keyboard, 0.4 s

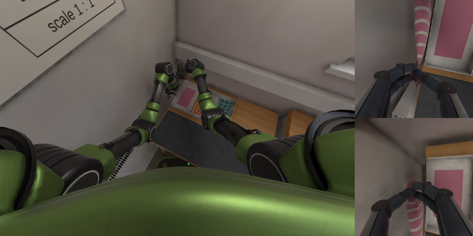R 23 716 675, -13 93 36, 89 26 -36, 0, tips 0 -7 143, 12 5 145, -12 6 146. L -55 714 519, -20 96 21, 87 27 -41, 0, tips 0 7 143, 12 -6 145, -12 -6 145. Base. Head -3 66. Camera 877, 0 91 40, 100 0 0

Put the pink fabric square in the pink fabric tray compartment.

R> d7 f4 w28 L> d8 f4 w29
